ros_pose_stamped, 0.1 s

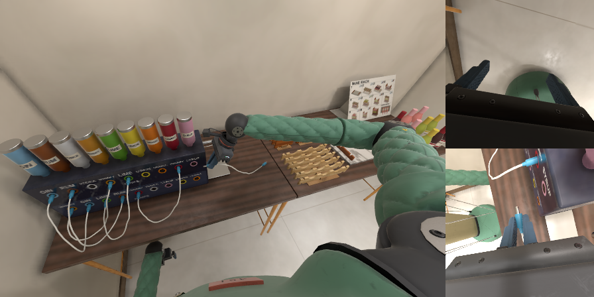R 573 -100 1052, 1 50 -86, 100 -3 -1, 12. L 439 243 429, 0 0 -100, 0 -100 0, 110. Base. Camera 136 -25 1607, 66 -19 -72, -28 -96 0
right_pose: {position: {x: 0.5733, y: -0.1004, z: 1.0521}, orientation: {x: -0.695, y: -0.671, z: -0.184, w: 0.184}}
right_gripper: {position: 0.0124}
left_pose: {position: {x: 0.4395, y: 0.2425, z: 0.4290}, orientation: {x: -1.000, y: 0.000, z: 0.001, w: 0.001}}
left_gripper: {position: 0.1100}
base: {forward: 0.0000, left: 0.0000, turn_left: 0.000}

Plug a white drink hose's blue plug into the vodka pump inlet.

right_pose: {position: {x: 0.5733, y: -0.0996, z: 1.0524}, orientation: {x: -0.695, y: -0.671, z: -0.184, w: 0.184}}
right_gripper: {position: 0.0000}
left_pose: {position: {x: 0.4394, y: 0.2427, z: 0.4289}, orientation: {x: -1.000, y: 0.000, z: 0.001, w: 0.001}}
